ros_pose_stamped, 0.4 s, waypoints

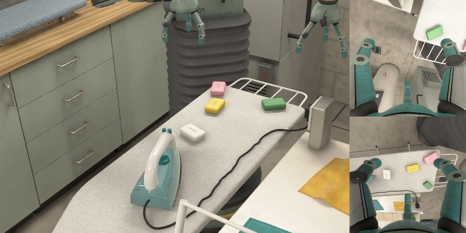R 416 -160 1147, 0 0 -100, -16 99 0, 121, tips 0 -69 147, 59 34 147, -59 34 147. L 563 265 1121, 0 0 -100, 0 -100 0, 142, tips 0 82 147, 71 -41 147, -71 -41 147. Camera 1985 -434 1799, -85 12 -52, 17 99 -4
right_pose: {position: {x: 0.4163, y: -0.1604, z: 1.1472}, orientation: {x: 0.080, y: -0.997, z: 0.000, w: 0.001}}
right_gripper: {position: 0.1211}
right_thumb: {thumb_x: 0.0000, thumb_y: -0.0689, thumb_z: 0.1470}
right_index: {index_x: 0.0593, index_y: 0.0340, index_z: 0.1471}
right_middle: {middle_x: -0.0593, middle_y: 0.0340, middle_z: 0.1471}
left_pose: {position: {x: 0.5632, y: 0.2648, z: 1.1209}, orientation: {x: -1.000, y: 0.000, z: 0.000, w: 0.001}}
left_gripper: {position: 0.1421}
left_thumb: {thumb_x: 0.0000, thumb_y: 0.0820, thumb_z: 0.1466}
left_index: {index_x: 0.0711, index_y: -0.0411, index_z: 0.1465}
left_middle: {middle_x: -0.0711, middle_y: -0.0411, middle_z: 0.1465}

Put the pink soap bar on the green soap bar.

right_pose: {position: {x: 0.4028, y: -0.1378, z: 1.1253}, orientation: {x: 0.262, y: -0.965, z: 0.001, w: 0.002}}
right_gripper: {position: 0.1040}
right_thumb: {thumb_x: 0.0000, thumb_y: -0.0608, thumb_z: 0.1468}
right_index: {index_x: 0.0519, index_y: 0.0302, index_z: 0.1469}
right_middle: {middle_x: -0.0519, middle_y: 0.0302, middle_z: 0.1469}
left_pose: {position: {x: 0.5453, y: 0.3508, z: 1.1210}, orientation: {x: -1.000, y: -0.001, z: 0.000, w: 0.000}}
